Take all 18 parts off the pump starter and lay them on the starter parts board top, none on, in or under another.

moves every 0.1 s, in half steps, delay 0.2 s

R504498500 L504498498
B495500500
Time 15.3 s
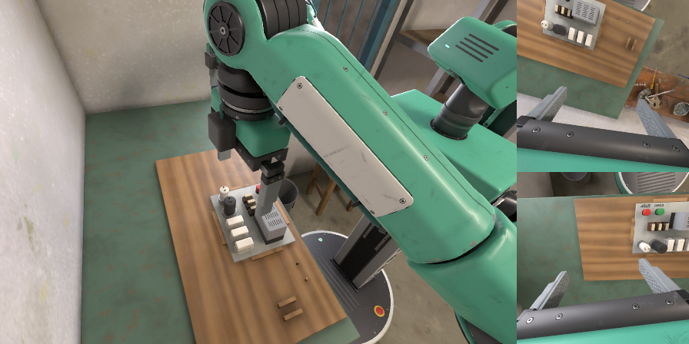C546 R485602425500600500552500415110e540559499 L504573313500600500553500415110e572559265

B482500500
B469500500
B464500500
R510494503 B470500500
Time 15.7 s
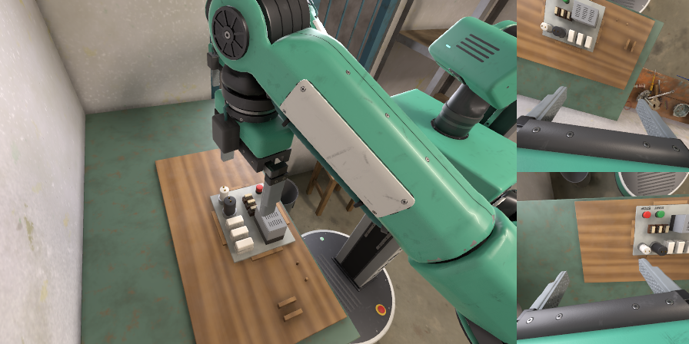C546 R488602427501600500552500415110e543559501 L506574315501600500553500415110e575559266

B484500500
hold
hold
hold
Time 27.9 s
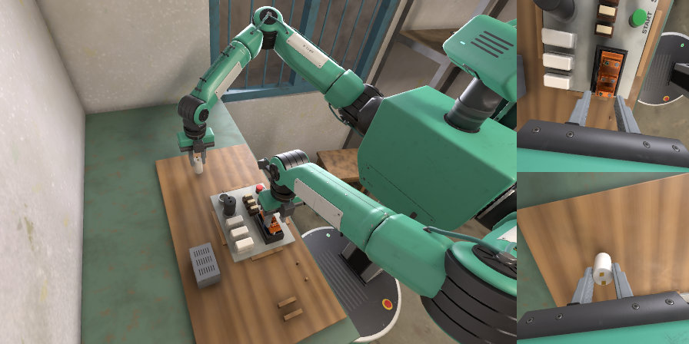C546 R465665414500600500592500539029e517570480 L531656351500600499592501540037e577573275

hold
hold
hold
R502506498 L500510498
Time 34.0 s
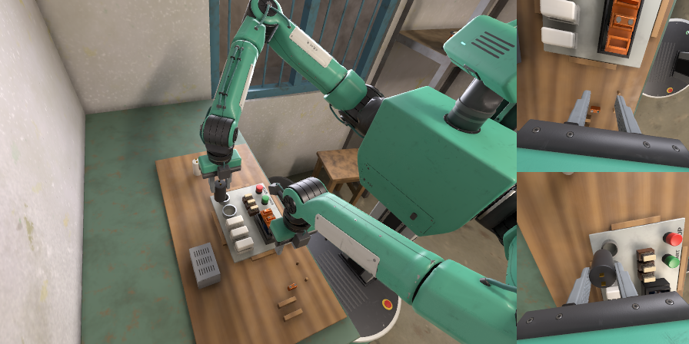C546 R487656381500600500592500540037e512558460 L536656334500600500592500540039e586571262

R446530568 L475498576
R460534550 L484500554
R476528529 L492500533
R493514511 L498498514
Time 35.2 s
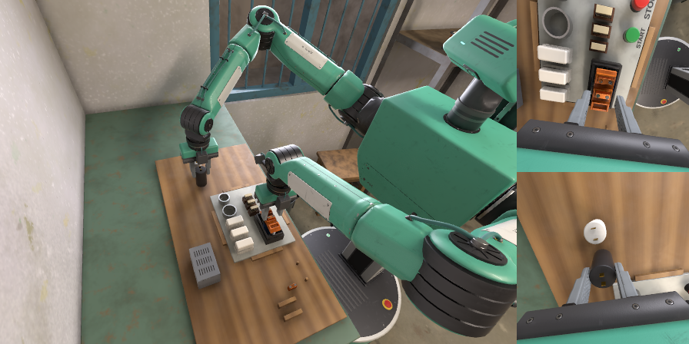C546 R470665401500600500592500540037e513568472 L528658358500600500592500540039e573575281

hold
R504498500500502500516 L504498500500500500478
Le499494506
hold
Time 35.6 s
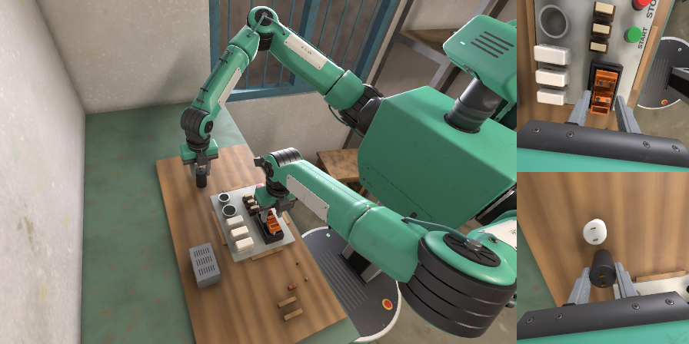C546 R470666400500600500592500540037e513568472 L528660358500600500592500540039e573576281

hold
R502494498
R502480498 L500488498
R504464498 L500478498
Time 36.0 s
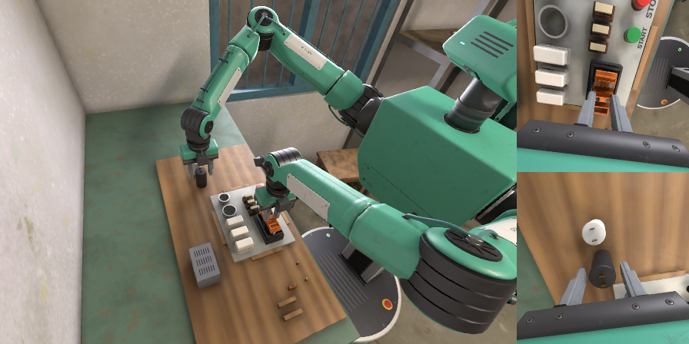C546 R470666401500600500592500539053e513568472 L528660358500600500592500540023e573575282

R504450498 L502472496
R508446497 L505476491
R525462497 L511484477
R547482495502500500485 L517494462
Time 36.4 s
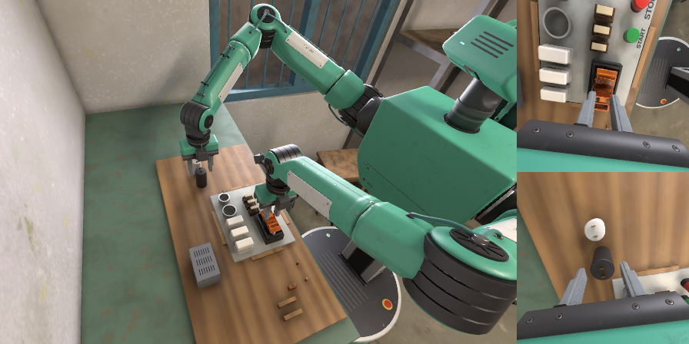C546 R470660400500600500592500539053e514566473 L528656357500600500592499540023e574573281

R571496492 L521502444
R590502490 L526508433
R600516489 L528522429
R602530490 L530534429
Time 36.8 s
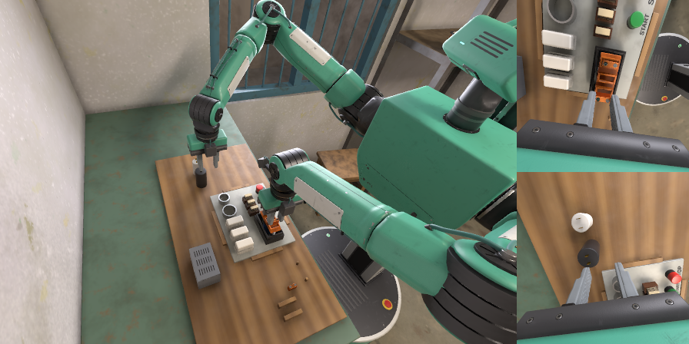C546 R479655399500600500592500539038e517563476 L531655350500600500592500540023e578572274

R600540489 L528542429
R600542491 L526546429
R598528491 L524548434e527520459
R592510490e493496487 L523544444
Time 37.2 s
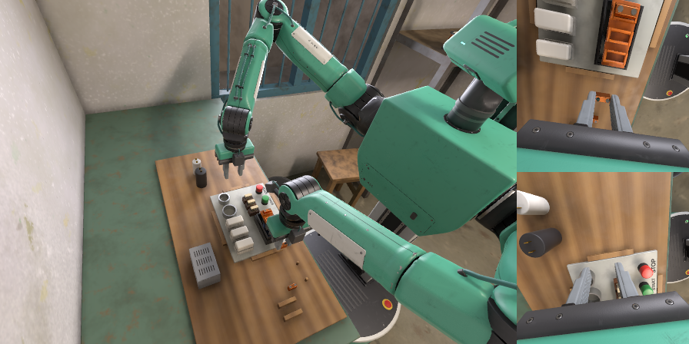C546 R500661397499600500592500539038e518562477 L536662334500600501592500540023e585575261

R569500492 L515532459
R545498495 L509520475
R521496496 L505508489
R508498499
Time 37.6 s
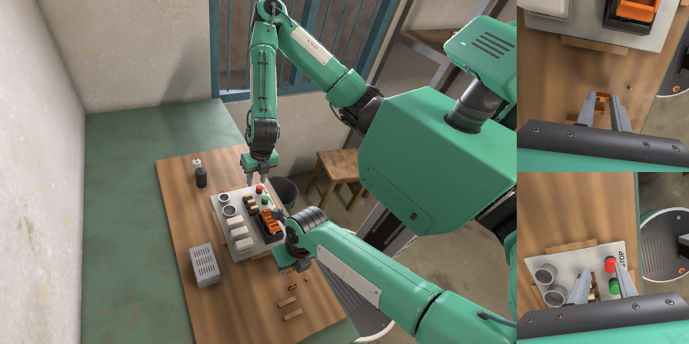C546 R518665395499600501592500539038e517561474 L540671322500600501592499540023e591579253

hold
L502498500
R502500500
R502510498 L502502500
R504520498 L500508500
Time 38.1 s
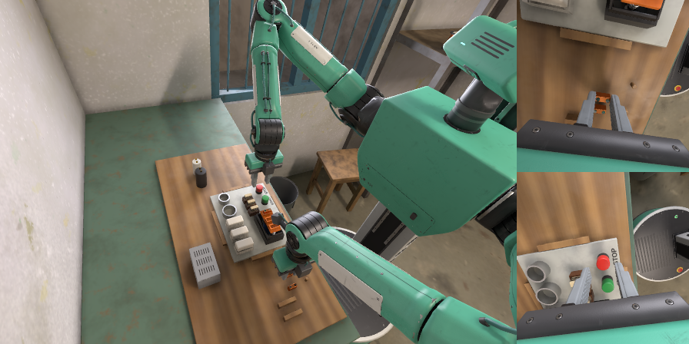C546 R521665395500600500592500539038e517561474 L541672321500600500592500540023e591579253

R504526500 L500510498
R502526500 L502510498
R502520500 L504506500
R502510500 L504502500
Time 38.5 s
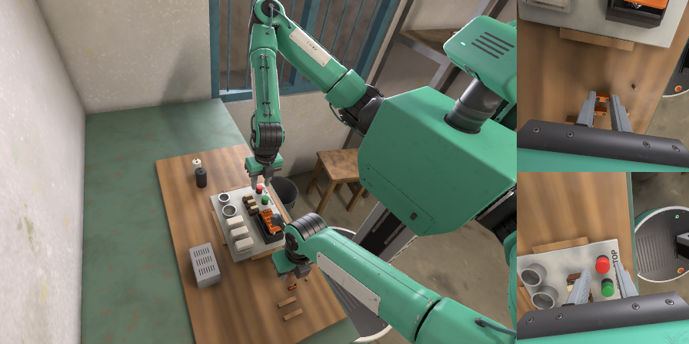C546 R521669395500600501592500539038e515562472 L540674321501600500592499540023e591581253

R502502500
hold
R502498500500500500478 L502500500500500502516
hold
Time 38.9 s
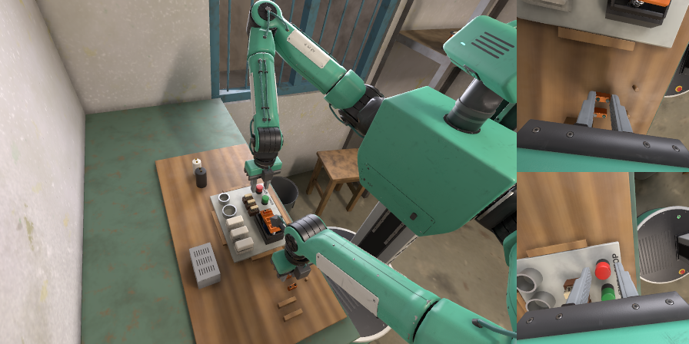C546 R521672395500600500592500539038e514563470 L541675321500600500592500540023e591581253

hold
hold
R502496498 L502496498
R502484498500500502492 L502486498
R502470500 L502472502
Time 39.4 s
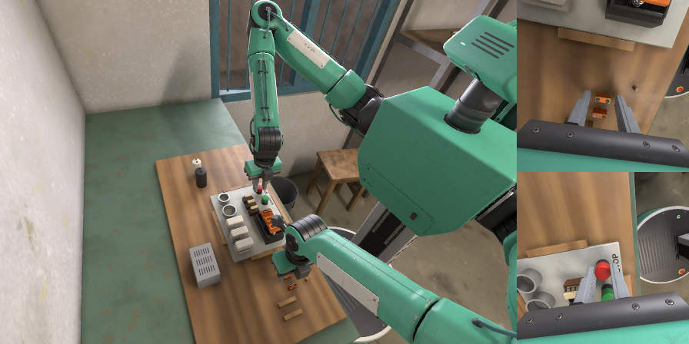C546 R521672395500600500592500539023e514563470 L541675321500600500592500540039e591581253

R502464502 L498456514
R499472508 L493444527
R489484523 L482440550
R479496540 L476442570e464470554
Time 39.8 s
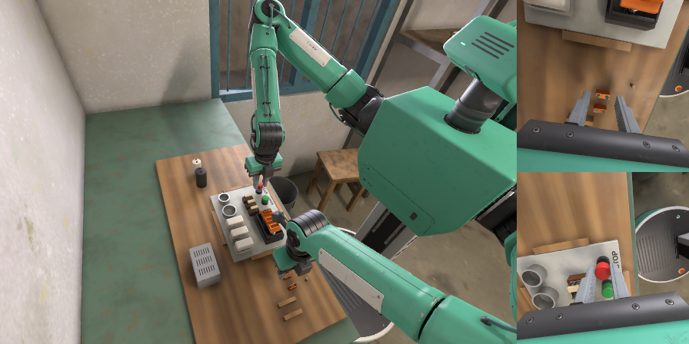C546 R521667395499600500592501539023e516561473 L540670322500600500592500540039e591578253

R467510561 L472450585
R457522576500500500500e537564583 L471458593
R452532581 L473476596
R454534581 L475490592500500500500
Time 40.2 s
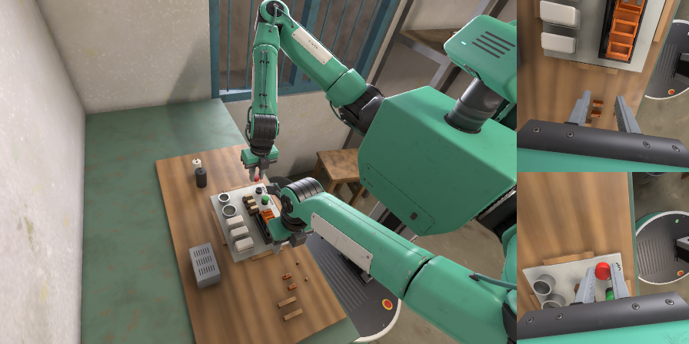C546 R516667403500600500592500540023e522566484 L535658336500600500592500540039e585572263

R464522570 L479498576
R471508557e544564555 L481500560
R477500544e531532532 L484498549
R484500532e517496512 L488498537
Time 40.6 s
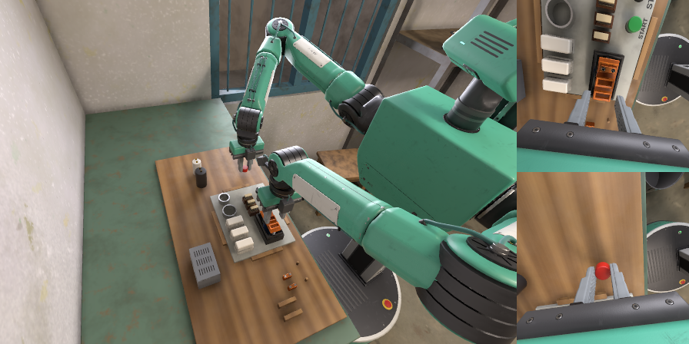C546 R506673420500600499592500540023e532583502 L529655355500600500592500540039e575572279

R489498523 L491500523
L497500510
hold
hold
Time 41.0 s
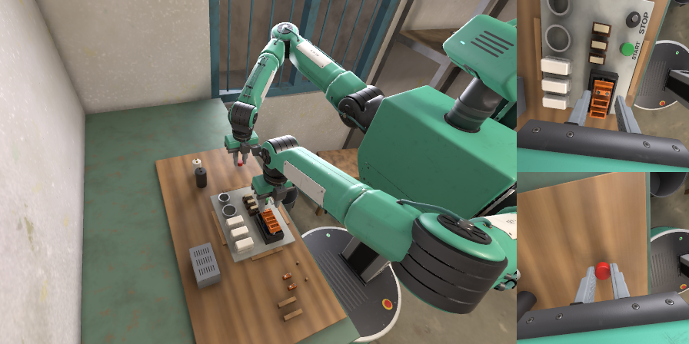C546 R502674427500600500592500539023e537586507 L526655363500600500592500540039e571574286

R502506502 L502510498
R502516502 L502524496
R502514502 L502522498
R502506500 L504514498
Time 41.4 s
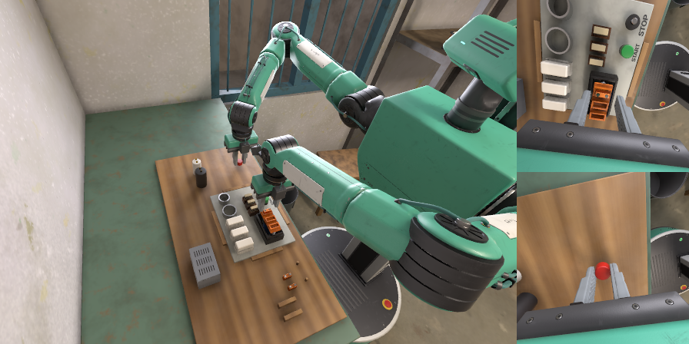C546 R502674427500600500592500540023e537586507 L526656364500600500592500540039e571574287

R502500500
hold
L502498500
R504498500500500500516 L502498500500500500478
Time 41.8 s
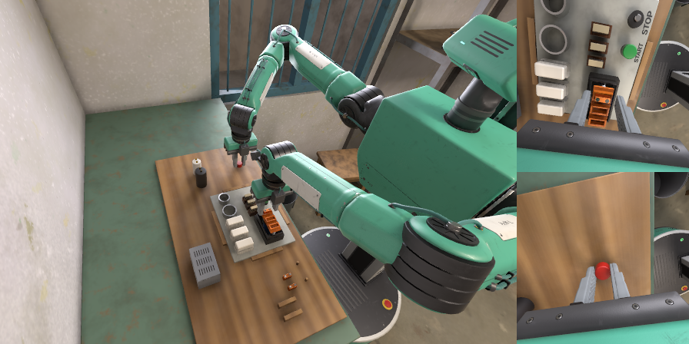C546 R502677428500600500592500539023e537588507 L526660364500600500592500540039e570576287

hold
hold
hold
R502494500 L502496498
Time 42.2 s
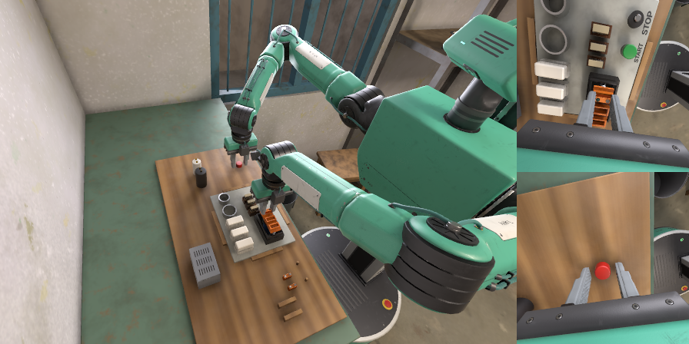C546 R502677428500600500592500539039e537588507 L526660364500600500592500540023e570576287

R504480500 L502486498
R506464499 L502474496
R516448484 L507468489
R524440465e490474485 L511468477
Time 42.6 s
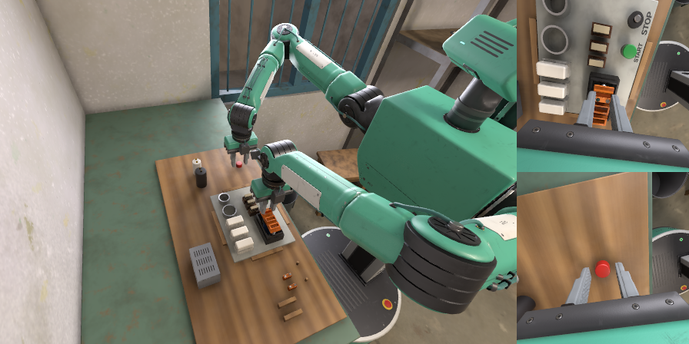C546 R502675428500600500592500539039e537587507 L526658364500600500592500540023e571576287

R530454449e472452465 L514478463
R536474436e458436447 L518490450
R541486426e450430430 L523504436
R548492419 L527514423e533498441
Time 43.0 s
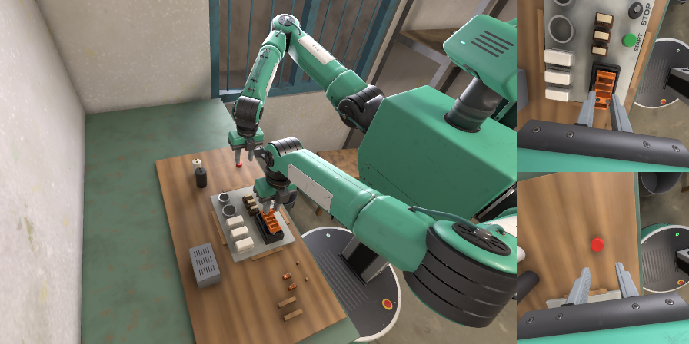C546 R507665419500600500592500539039e535579503 L528653358500600500592500540023e574572282

R550496415 L532530415
R551498411 L534548413
R548500413 L529560421
R544504416 L524564434
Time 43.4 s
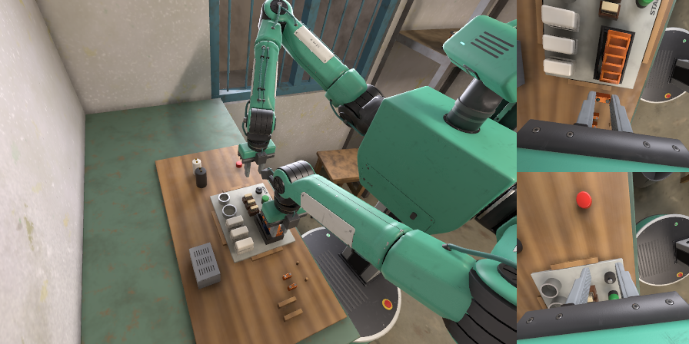C546 R516664402500600501592500540039e524564485 L533658341500600500592500540023e581572269

R536506430 L517554454
R528506451 L511538473
R519502474 L505518489
R509498491 L504506496
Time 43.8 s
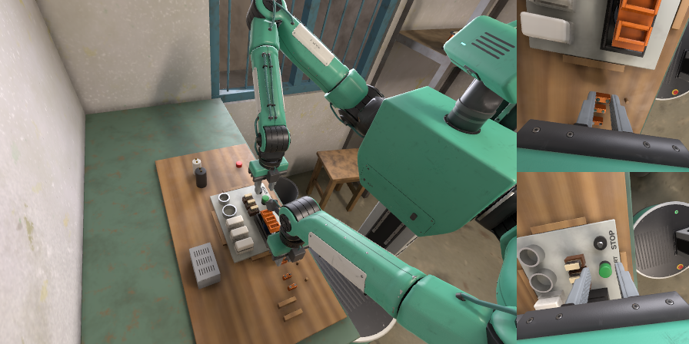C546 R525665386500600501592500540039e514555462 L537671329500600500592500540023e586579259

hold
hold
hold
hold
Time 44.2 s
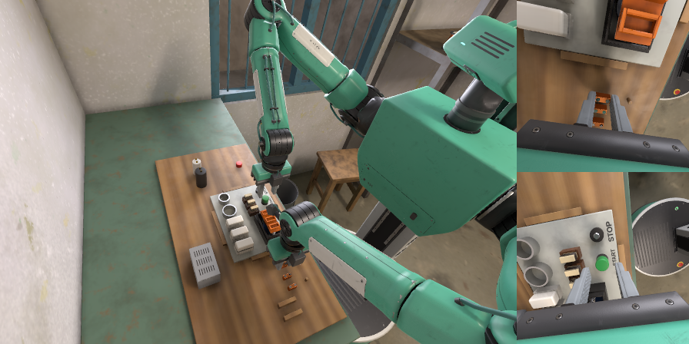C546 R526665384500600500592500539039e513554457 L538673328500600500592500540023e587580258

hold
R500500498
hold
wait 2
R504508500 L502504500
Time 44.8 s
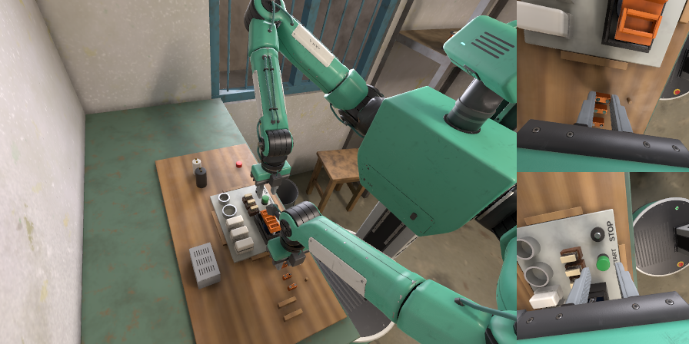C546 R526665384500600500592500539039e513554457 L538672328500600500592500540023e587580258

R504520498 L502508500
R502526498 L502510500
R502526500 L502508500
R504518500 L502506500
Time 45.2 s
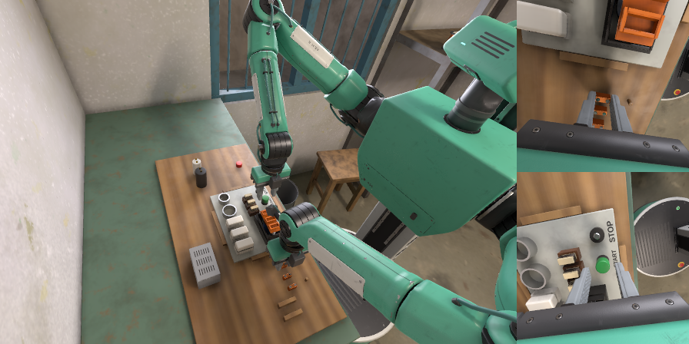C546 R526668383500600500592500539039e512555455 L538674328500600500592500540023e586581258

R504508500 L502504500
R502502500
hold
hold
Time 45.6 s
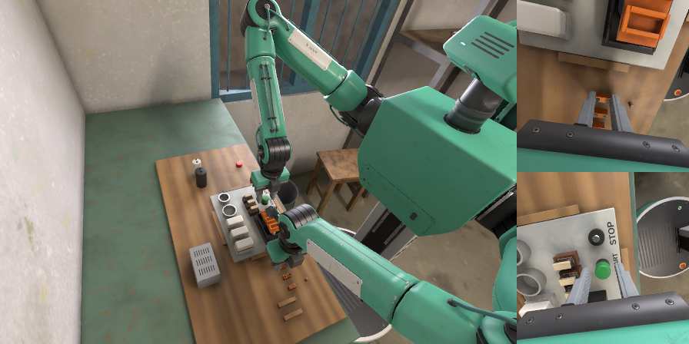C546 R526672384500600500592500540039e510557453 L537675328500600500592500540023e586582258

R502498500500500500477 L502500500500500500516
hold
hold
hold
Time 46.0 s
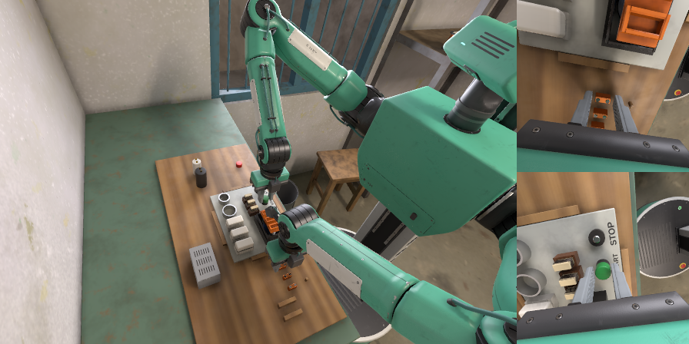C546 R526672384500600500592500540023e510557453 L537675328500600500592500540039e586582258

R502496500 L504496500500500500507
R502482498500500502492 L502490500
R502468498 L502480502
R504466500 L499468510e499478508
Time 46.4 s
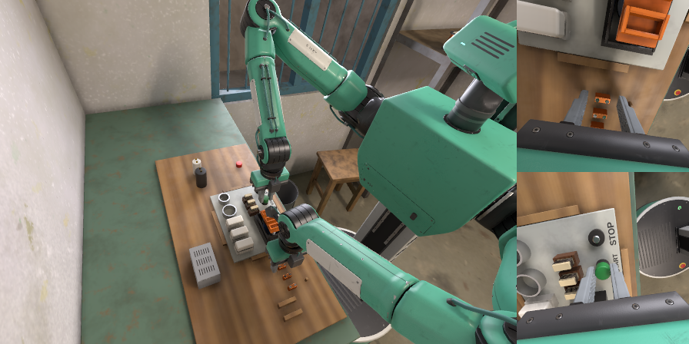C546 R526672384500600500592500539023e510557453 L537675328500600500592500540046e586582258

R499474506 L494458519e494476515
R490486521 L488454535
R479496540 L484456549
R469500559e521530581 L483454562
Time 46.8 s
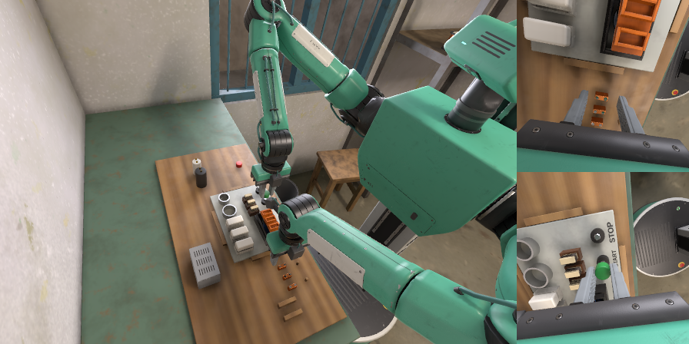C546 R525666385499600500592501540023e513554456 L536668331500600500592500540046e585578260

R461504574 L482456566
R459518580 L484466567
R459530578 L483476562
R457534574 L484490554
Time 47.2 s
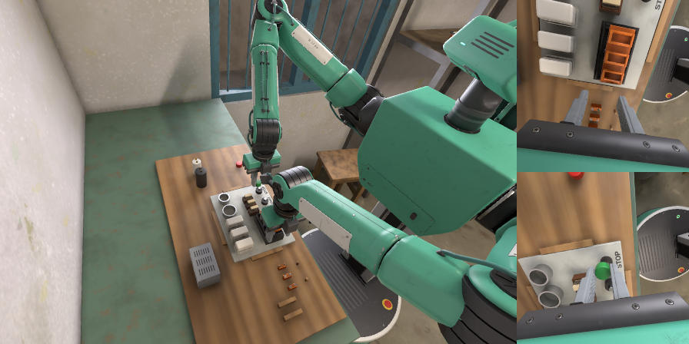C546 R518667398500600499592500540023e518560474 L532659344500600500592500540046e580574269

R458530570 L487498547
R467518555 L492504531
R480506536502500500500 L498504520
R492498515 L501502508
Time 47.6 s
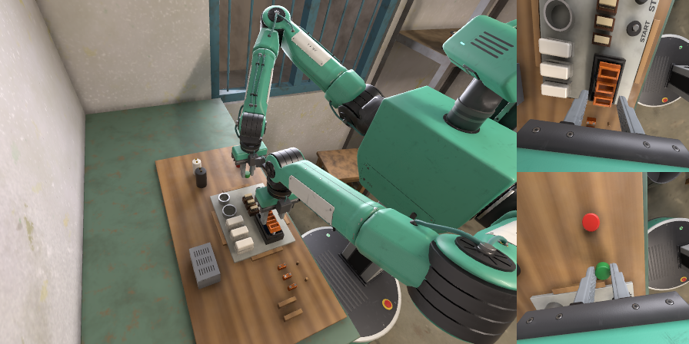C546 R509674413500600499592500539023e525570491 L528658356500600500592500540046e575574279

L502500500
R502498500
hold
hold
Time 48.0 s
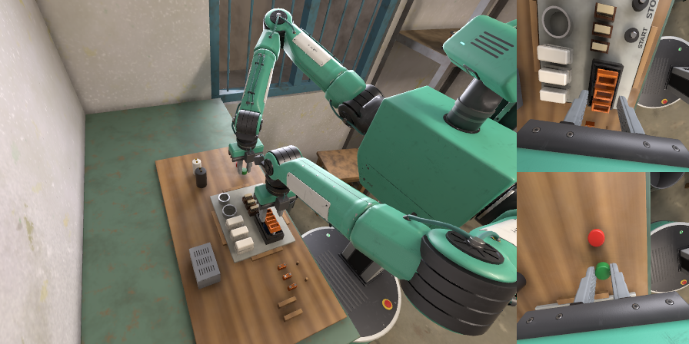C546 R507674416500600500592500540023e528573495 L528658357500600500592500540046e573575281

hold
R502506500 L504510500
R502514500 L504520500
R502514500 L502518500
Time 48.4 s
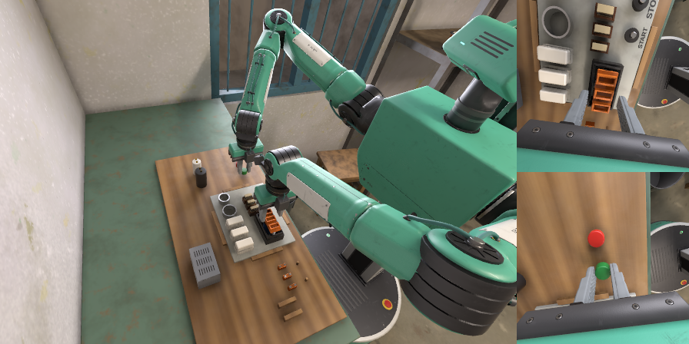C546 R507674416500600500592500540023e528573495 L528658357500600500592500540046e573575281

R502506500 L502510500
hold
hold
hold
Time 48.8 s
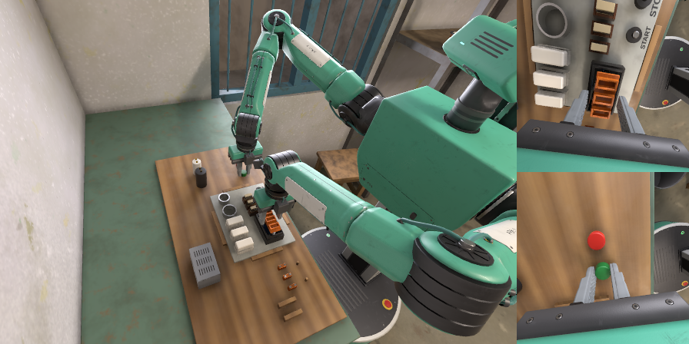C546 R507677417500600500592500540023e526574494 L528662358500600500592500540046e573577281

R502500498500500500516 L502498498500500500477
Le500496504
hold
L502498500
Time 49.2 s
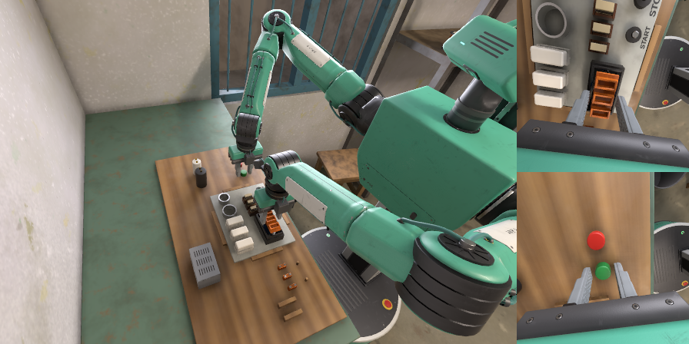C546 R507677416500600500592500540039e526574494 L528662358500600500592500540032e573577281

R502492500 L502490500
R502482500 L504476500500500502492
R504470496 L504466498
R505460489 L504464496
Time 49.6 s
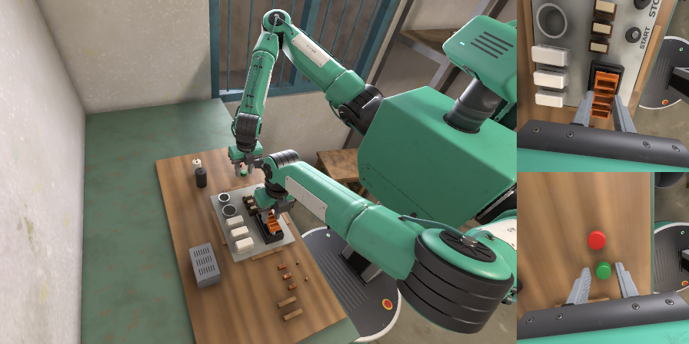C546 R506676417500600500592500540039e526574494 L528661358500600500592500540030e573576282

R505456476 L500474482
R507458460 L499488460
R509468443 L497496435
R511480427 L496498415
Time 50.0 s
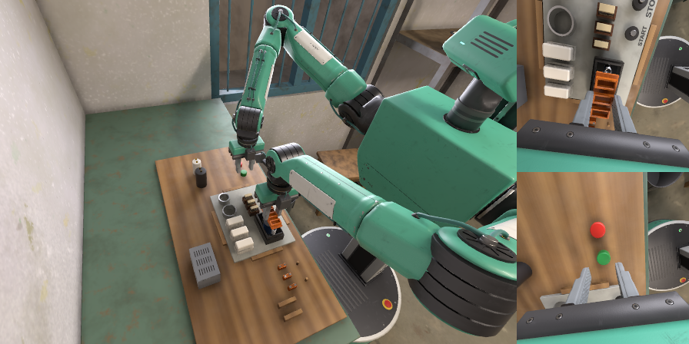C546 R507668413500600500592500540039e528571493 L528655355499600500592501540030e575573280

R513492421 L495508405
R513498419 L495524403
R515500425 L497540405
R514500435 L497552407e526530453
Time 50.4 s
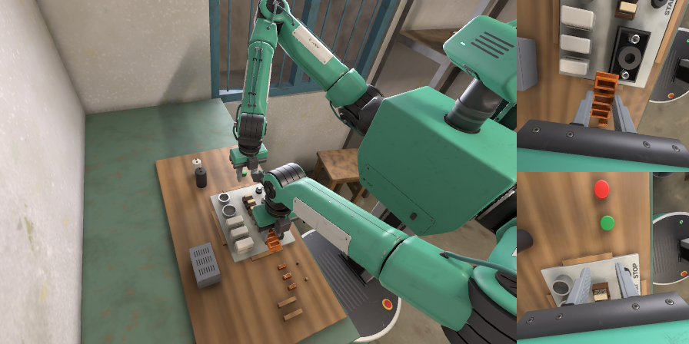C546 R509665398500600501592500540039e520561478 L526656337500600500592500540030e581574268

R510498449 L497550423e518528466
R508496467 L496538449500498500500
R506496483 L499524474
L499510490
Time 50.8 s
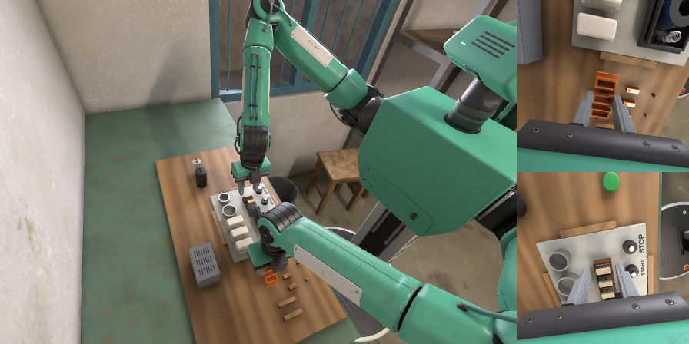C546 R511665385500600500592500540039e514556461 L525667319500600500592500540030e587579258

hold
hold
hold
R502512500 L504506498
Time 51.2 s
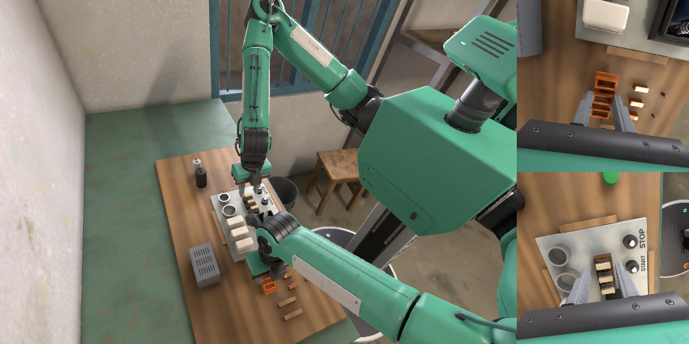C546 R511665384500600500592500540039e513555459 L525669317500600500591500540030e587582256

R504524502 L506514499
R504522502 L504514496
R502512500 L502506496
hold
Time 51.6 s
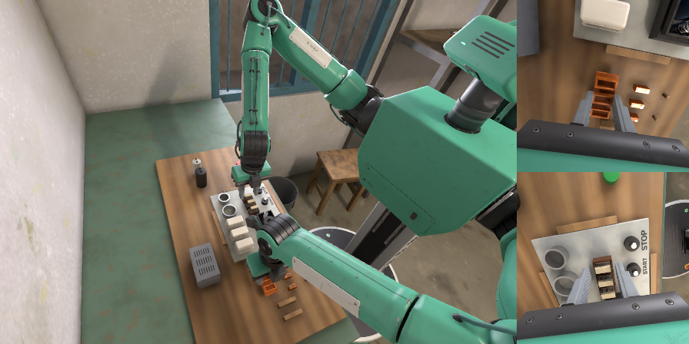C546 R511669384500600500592500540039e512557458 L525672317500600500591500540030e587582256

hold
R504498500500500502478 L504498500500502500515
hold
hold
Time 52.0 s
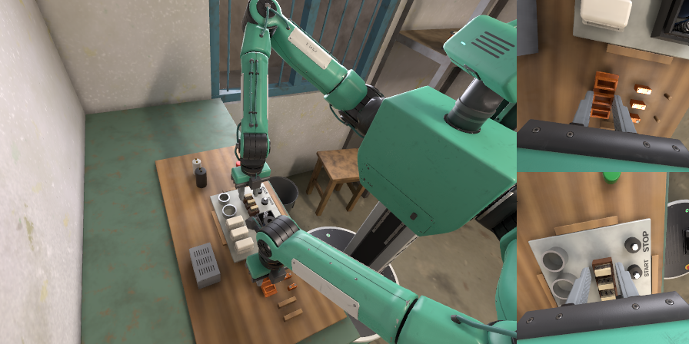C546 R511670384500600500592500540039e511557457 L525672317500600500592500540030e587583256

hold
R502496498 L502498498500500500506
R502484498500500500494 L502490500
R502470500 L502480502
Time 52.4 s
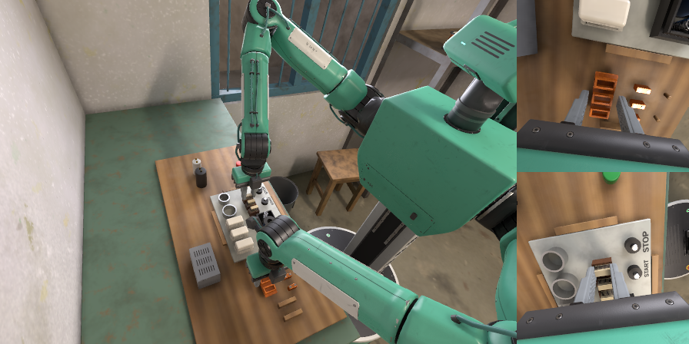C546 R511670384499600500592501540023e511557457 L525672317500600500592500540051e587583256

R502460502 L505466511
R500458504 L506460521
R492472517 L506460537
R482492534 L504466551
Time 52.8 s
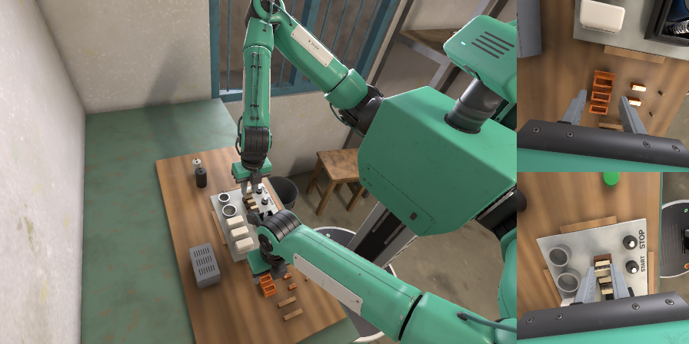C546 R511664384499600500592501540023e513555460 L525667318500600500592500540051e588581256

R467512557 L507478565
R457526574e514546570 L507490575
R452534585 L509496580e466494550
R449534591 L509496580e468494551
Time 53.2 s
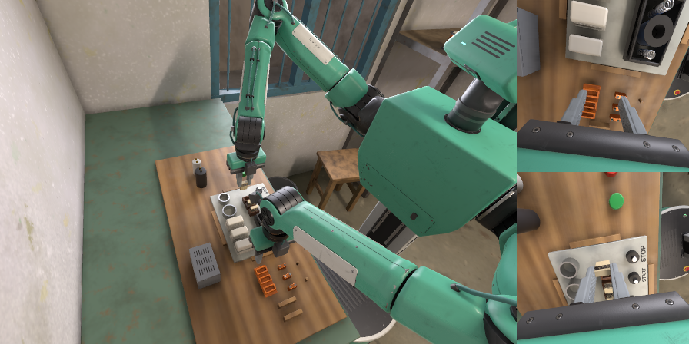C546 R506663393500600500592500540023e517557469 L526662330500600500592500540051e584577261

R447520589 L509496578e468498553
R448506585 L508498573
R451496579 L507498563
R458496570 L508500551
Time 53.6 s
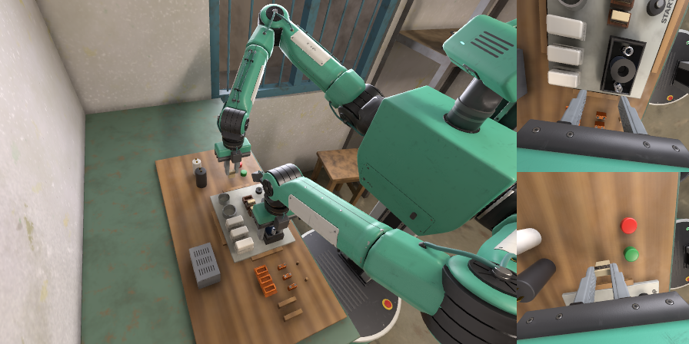C546 R494670412500600499592500540023e523569487 L527661347500600500592500540051e577576272

R470494551 L506500535
R482494532 L504498521
L503498508
R502496504
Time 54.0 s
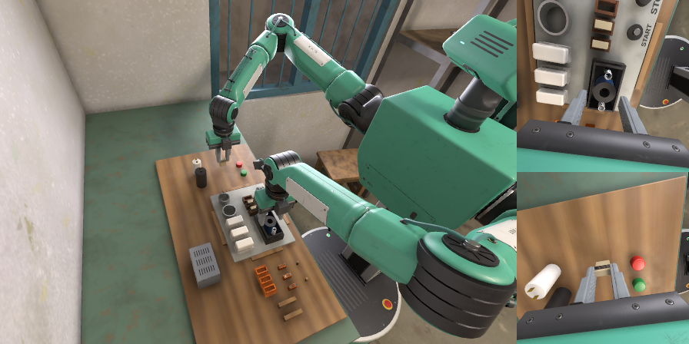C546 R486669425500600499592500540023e530578499 L528661357500600500592500540051e573576280

R502496500
hold
R502498500 L502500500
R504506498 L502510498
R506512499 L502522498
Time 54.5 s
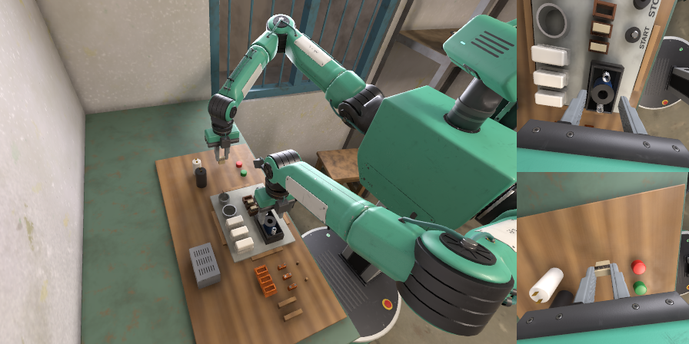C546 R485669426500600500592500540023e531579500 L528661358500600500592500540051e573576281

R504510498 L504520498
R504506498 L504512498
hold
L502500500
